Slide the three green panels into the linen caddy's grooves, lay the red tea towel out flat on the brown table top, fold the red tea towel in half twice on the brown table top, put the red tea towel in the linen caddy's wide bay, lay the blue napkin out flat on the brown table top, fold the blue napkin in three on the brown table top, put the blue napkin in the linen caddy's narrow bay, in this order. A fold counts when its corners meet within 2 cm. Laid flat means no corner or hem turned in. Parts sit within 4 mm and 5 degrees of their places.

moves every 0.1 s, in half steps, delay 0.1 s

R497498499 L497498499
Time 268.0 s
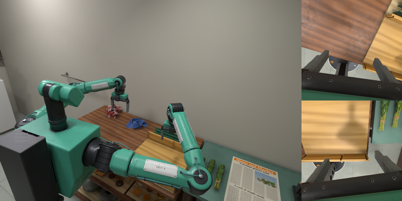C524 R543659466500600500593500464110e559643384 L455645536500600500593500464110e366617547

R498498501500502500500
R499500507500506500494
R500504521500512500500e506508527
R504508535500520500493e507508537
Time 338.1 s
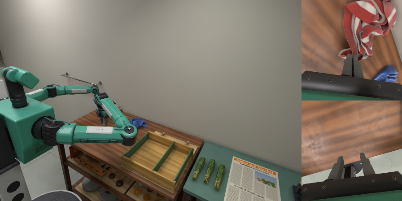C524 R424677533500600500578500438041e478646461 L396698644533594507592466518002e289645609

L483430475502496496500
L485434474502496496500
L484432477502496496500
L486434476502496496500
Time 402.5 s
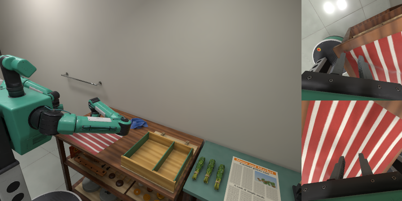C524 R403699562505600502507502400034e464651493 L311700582500600500592500539031e223618599

R455502578503470498500 L506502487500532500504e516494507
R455502578502470496500 L506504487500532500500
R455500578502470496500 L506502487500532500497
R455500578502470499500 L506502487500532500500
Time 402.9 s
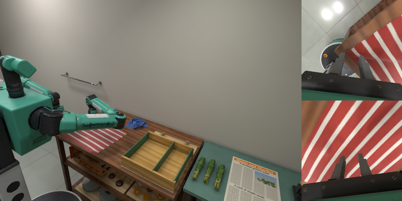C524 R393699579507600504529502404031e454651510 L312701580500600500599500515035e226617601

R455500578502470499500 L506504485500532500500
R457502577502470496500 L506504485500534500500
R455502578502470496500 L506504487500534500500
R455500578502470496500 L506504487500532500500e516494507
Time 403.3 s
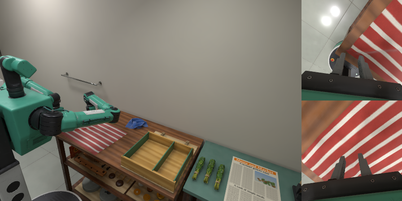C524 R384700597507600506550502413031e441648523 L313702578500600500600500491032e229618602

R455500578503470498505 L506504487500532500504
R456502576503470498500 L506502487502532499500
R456502576503470498500 L505504488500532500497
R454504577502470496497 L504506491500532500500
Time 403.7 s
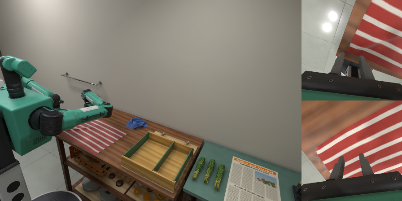C524 R372701616508599509570501429036e421644537 L315703575500600500593500464033e232617603

R456510576502470496500 L506508490500532500500
R460528567502478499500 L506518487500526500500
R468548553502488499500 L508532486500520500500
R474560535 L506548490500512500500e524522510
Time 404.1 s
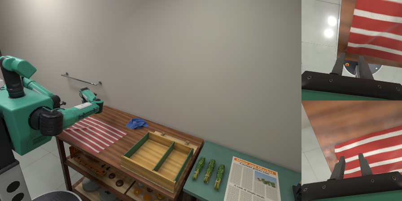C524 R364704630508599510581500442033e406643543 L315706574500600500585500447033e234618604

R479560523503498501500 L503554494
R487544514 L500544496
R494530506 L501528497
R498510501 L501510497
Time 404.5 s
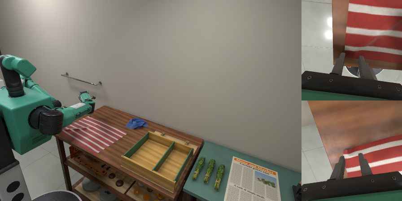C524 R359716637507599511583500444033e391647545 L316716573500600500582500442033e239623606

hold
hold
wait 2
R502498495
L503498498
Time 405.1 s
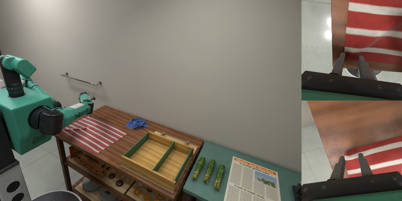C524 R358717637507599511583500444033e389647545 L316718573500600500582500442033e239624606

hold
hold
hold
R500500496 L500500496
R502502496 L500504496
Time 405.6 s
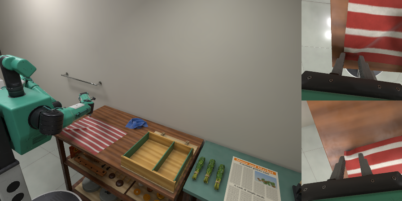C524 R359717637507599511583500444033e390647545 L316718573500600500582500442033e239624606

R502506496 L500508496
R502510496 L499512498
R502516496 L499514498
R505516497 L500516496
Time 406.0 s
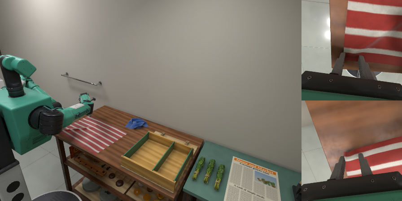C524 R359719637507599511583500444033e389648545 L316720573500600500582500442033e239626606

R505514497 L500516496
R503512498 L500514496
R502508496 L501510497
R502504496
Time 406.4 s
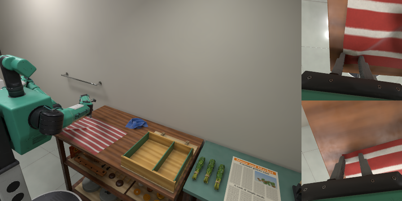C524 R359723637507599511583500444033e387650545 L316723572500600500582500442033e240628606

R502506496 L501506497
hold
hold
R504506495 L502506496
R506506494500500500495 L502506496500500500496
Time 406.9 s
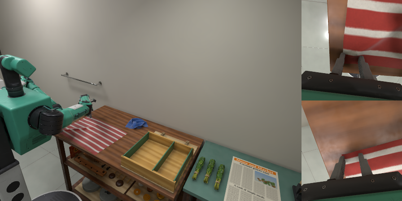C524 R359723637507599512583500444033e386650545 L316723572500600500582500442033e240628606

L504506495
R505506493500500500496 L506506494500500500490
R507506492
R508506493500502500496 L505506497500500500497
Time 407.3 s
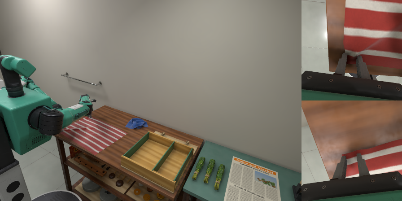C524 R360723637507599512583500444025e388650545 L317723572500600500582500442023e241628606

R508506493 L506506494
R506506494500500500496 L506506494500500500497
R508506493
R508506493500500500496 L504506495500500500495
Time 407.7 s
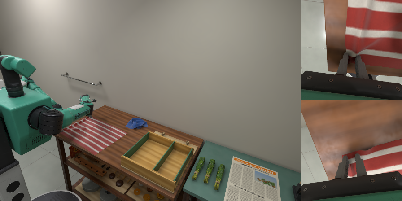C524 R361723637507599512583500444018e389650544 L318723571500600500582500442018e242628607

R509506492 L506506494
R508506493500500500495 L504506495500500500497
R509506492 L504506495
R507506492500500500494 L504506495500500500497
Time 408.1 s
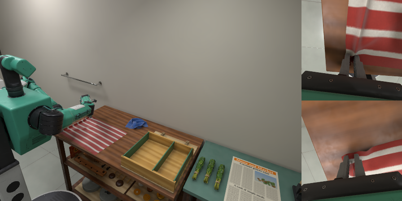C524 R361723636507599512583501444013e391650544 L318723571500600500582500442010e243629607

R507506492 L506506494
R508506493499500498494 L504506495500500500495
R508506493499500498494
R504506495500500500495
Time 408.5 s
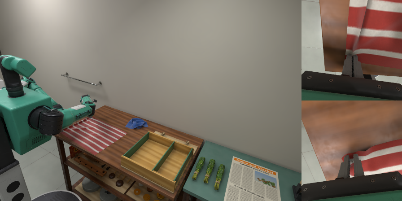C524 R362723635507599512583501444010e393650544 L319723570500600500582500442002e244629607

R504506495500500500495
R504506495500502500495
hold
hold
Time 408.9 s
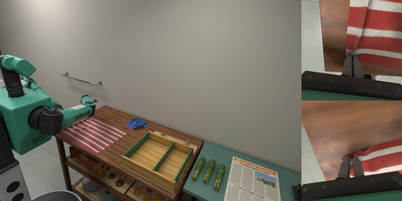C524 R362723635507599512583501444010e393651544 L319723570500600500582500442002e244629607

R504502495 L500504496
R504500495 L500502496
L501500497
R502498495 L501498497
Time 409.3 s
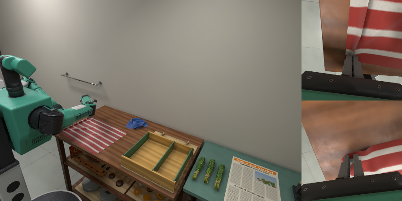C524 R363723635507599512583501444010e394650544 L319723570500600500582500442002e244629607

Le505494502
L501498497
R502498496 L502496496
R504496495 L502492496
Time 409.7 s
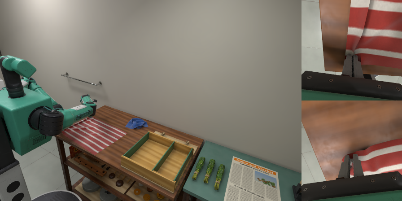C524 R363722635507599512583501444008e394651544 L319723570500600500582500442002e245628608

R508490493 L503488494
R509486492 L507482492
R509482492 L509480492
R511484491 L508480493
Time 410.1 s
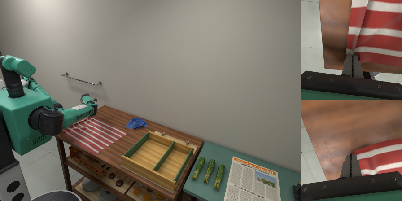C524 R363720635507599512583501444002e397650544 L320720569500600500582500442002e245627608

R508484493 L506486494
R504488495 L504490495
hold
hold
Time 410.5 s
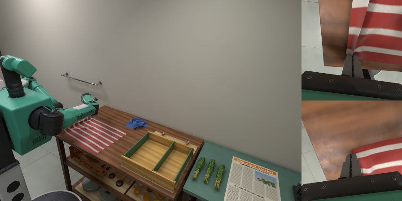C524 R365718634508599512583500444002e400649543 L321718569500600500582500442002e246626608

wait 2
R503494494 L502496495
R507492492 L505492493
R513486490501500502500 L512486489501500502500
R518480487 L517480486502500503500
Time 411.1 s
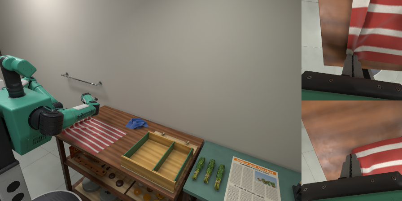C524 R365717633508599512583500444002e401648543 L322717569500600500582500442002e247625608

R522472483502498503500 L522472483503500505500
R528468480501498506500 L526468481
R530466476501500506500e547500482 L527466478503500505500
R530466476503500505500 L527466478503500505500
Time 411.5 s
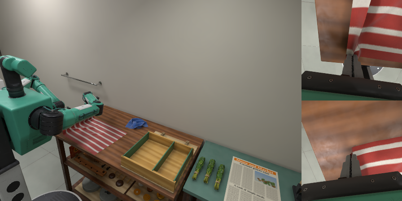C524 R370712631505599513583503444002e410647541 L326712566498600502582503442002e254623610

R530466476503500505500 L528464477503500505500
R531464478501500506500 L527464478503500505500
R529464479501500506500 L528464477505500504500
R529464479503500505500 L528466477505500504500
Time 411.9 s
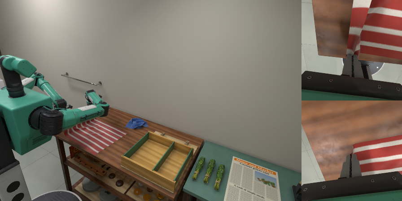C524 R376705626501599514583507444002e421646537 L332704562494600504581507442002e265619611

R529464479503500505500 L528466477503500505500e552474498
R531464478503500505500 L529464479503498505500
R531464478501500506500 L528464477503500505500
R531464478 L528466477503500505500
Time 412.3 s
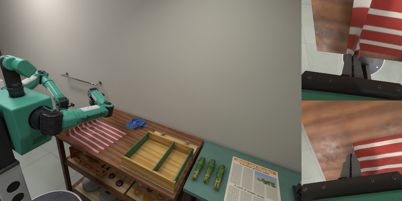C524 R382697622497599517582512445002e431643532 L338697558491599507581511443002e276614610

R531466478502500503500 L527466478503500505500
R528468477503500505500 L525466479
R526470481503500505500 L522470483502500503500
R520474486502500503500 L517478486502500503500
